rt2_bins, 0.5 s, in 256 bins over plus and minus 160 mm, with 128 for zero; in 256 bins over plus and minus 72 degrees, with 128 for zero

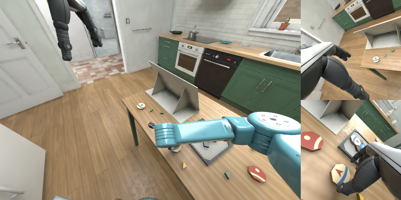R 404 -70 46, 0 0 -100, 65 -76 0, 46, tips 15 5 124, 15 88 125, 6 44 74. L 401 236 468, 0 0 -100, -100 0 0, 96, tips 15 12 123, 21 -106 124, 4 -106 125. Base. Camera 155 16 540, 73 14 -67, 19 -98 0

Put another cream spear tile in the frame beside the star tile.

0 128 128 109 128 128 128 132 128 128 128 128 128 128 128 128 128 128 128 128 128 128 128 0 128 128 128 128 128 128 128 128 128 128 128 128
